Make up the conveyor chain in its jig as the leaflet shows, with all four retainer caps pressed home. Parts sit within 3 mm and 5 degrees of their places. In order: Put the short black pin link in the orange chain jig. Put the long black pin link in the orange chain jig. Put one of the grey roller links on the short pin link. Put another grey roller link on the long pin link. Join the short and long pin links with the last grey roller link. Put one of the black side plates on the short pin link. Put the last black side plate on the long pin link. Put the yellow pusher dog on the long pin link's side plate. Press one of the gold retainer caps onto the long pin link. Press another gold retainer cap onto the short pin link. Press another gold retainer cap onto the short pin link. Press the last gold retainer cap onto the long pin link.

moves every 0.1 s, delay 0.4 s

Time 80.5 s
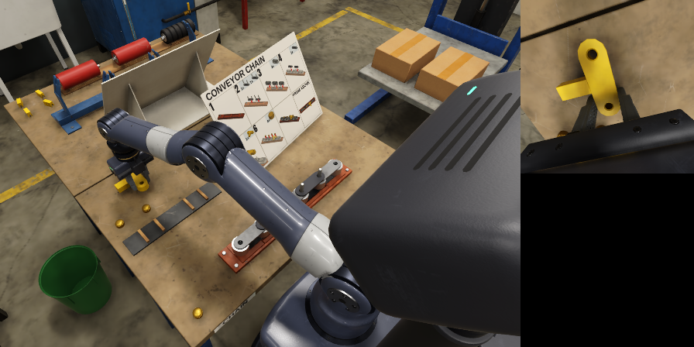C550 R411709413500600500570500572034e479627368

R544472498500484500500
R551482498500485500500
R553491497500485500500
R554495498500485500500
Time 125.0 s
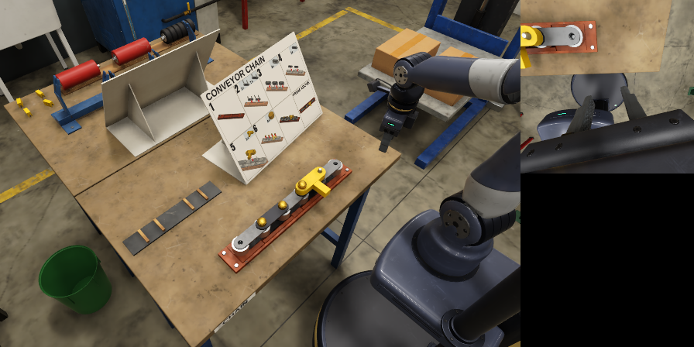C550 R590676423500600501551499586045e619573357

B481440500
B482444500
B483448500
B485452500
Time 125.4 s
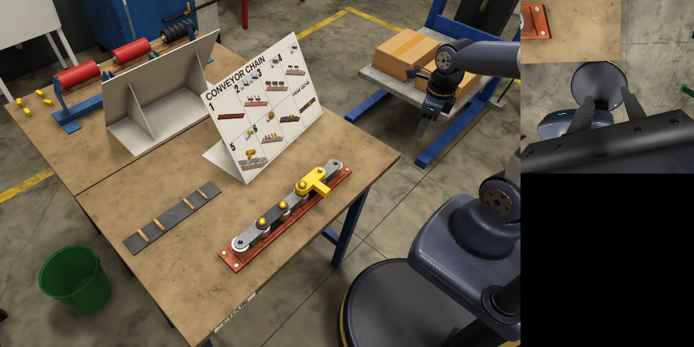C550 R618676437500600501551499586045e647573371

B486456500
B488462499
B490468499
B492474500
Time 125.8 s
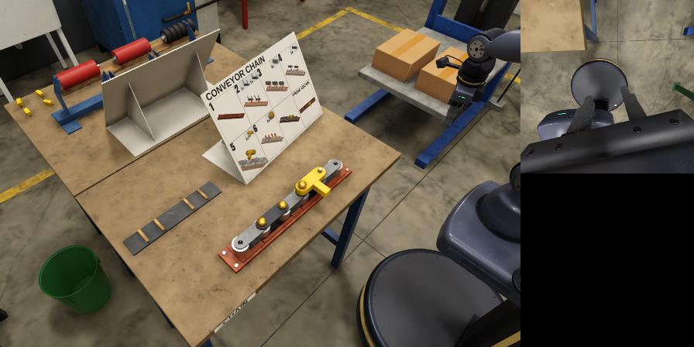C550 R640676448500600501551499586045e670573382

B494481500
B496488500
B498494500
hold
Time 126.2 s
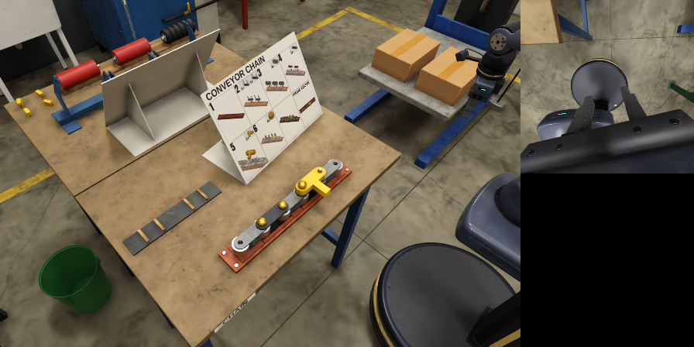C550 R654676455500600501551500586045e686573390

hold
hold
hold
hold
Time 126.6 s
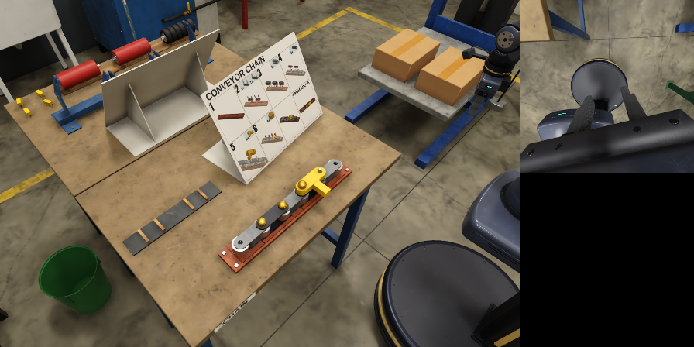C550 R659676458500600501551500586045e691573393

B503497500
B508492500
B515485500
B521477500
B527471500
B533465501
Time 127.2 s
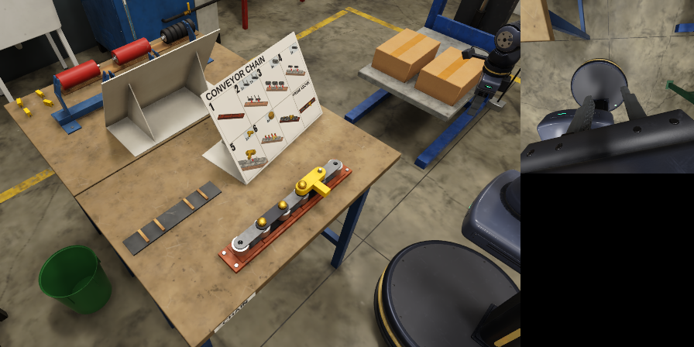C550 R659676458500600501551499586045e691573394

B537461501
B541456500
B544453500
B546451501
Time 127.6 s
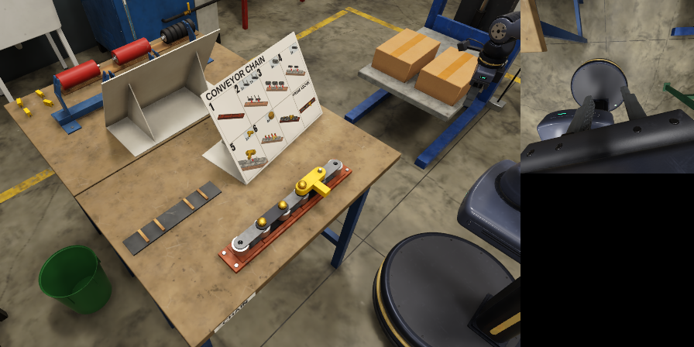C550 R660676471500600501551499586045e692573406

B547451501
B547451500
B546452500
B544453500
